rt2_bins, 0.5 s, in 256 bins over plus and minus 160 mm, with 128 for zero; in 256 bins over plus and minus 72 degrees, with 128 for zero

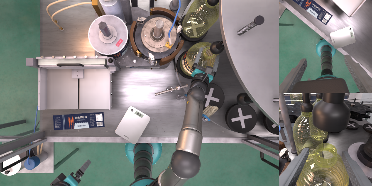R 292 -721 363, 31 -85 -43, -94 -34 0, 70. L 339 -19 527, 0 0 -100, 0 -100 0, 80. Camera 368 -388 1192, 3 1 -100, -71 -71 -3

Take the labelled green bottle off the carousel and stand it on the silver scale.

0 134 110 119 128 128 128 32 128 128 128 128 128 128 0
